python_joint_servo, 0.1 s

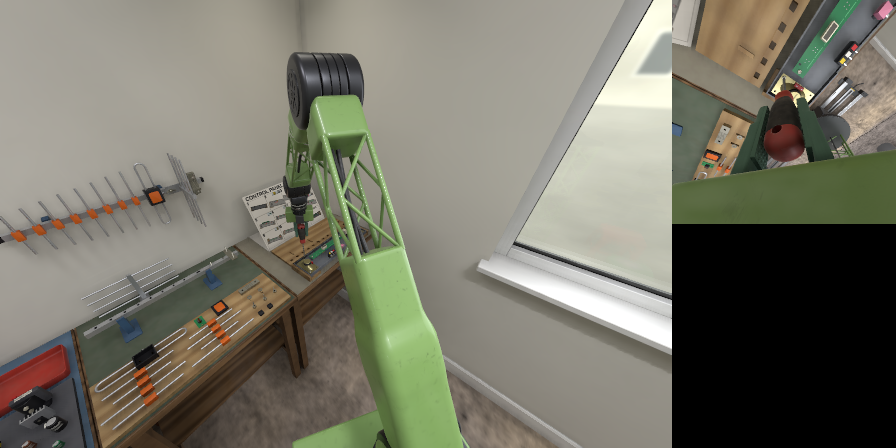R joints -7 37 104 0 39 15, 830 92 157, 0 0 -100, -14 -99 0, 32. Torso joints 615. Base. Camera 24 170 760, 79 -23 -56, -28 -96 0
arm.servo_j([-0.119, 0.642, 1.816, -0.003, 0.688, 0.265])
arm.gripper.move(0.032)
torso.move(0.615)
base.move(0.000, 0.000, 0.000)

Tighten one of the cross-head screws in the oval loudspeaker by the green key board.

arm.servo_j([-0.121, 0.643, 1.823, -0.007, 0.677, 0.498])
arm.gripper.move(0.001)
